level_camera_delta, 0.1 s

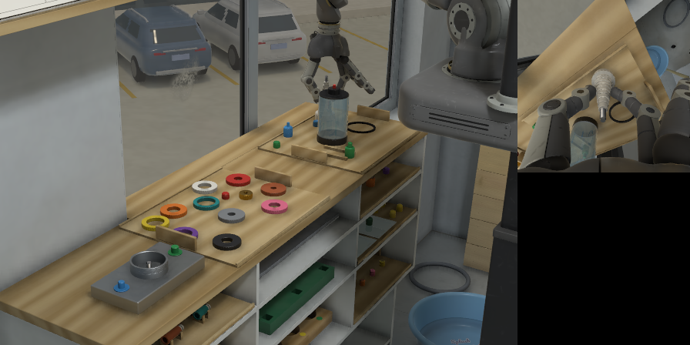R 194 733 2272, 0 100 0, 95 0 32, 23, tips 0 -25 176, 30 122 159, 0 21 178, -30 122 159. Base. Camera 812, 0 39 92, 100 -1 0

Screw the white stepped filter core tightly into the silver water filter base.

R500500500500500500483t500519492i500492507m500472487r500491507 B500500500
